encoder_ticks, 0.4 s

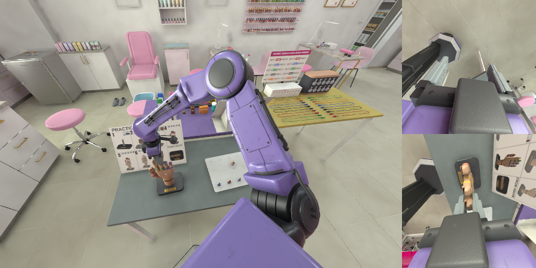R joints 134 14 27 98 -24 -58 -7, 515 -154 265, 0 -1 -100, 87 -49 0, 19. L joints 123 113 79 132 34 148 -122, 299 440 369, 0 0 -100, 99 12 0, 94. Torso joints 842. Head -42 45. Camera 111 -54 801, 53 -47 -71, -67 -74 0
3569,2211,2356,3162,1773,1390,1972,19,3445,3330,2948,3551,2434,3736,659,94,842,1570,2560

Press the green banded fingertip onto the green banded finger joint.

3550,2203,2352,3154,1764,1406,1969,0,3446,3326,2945,3548,2435,3734,662,94,842,1571,2560
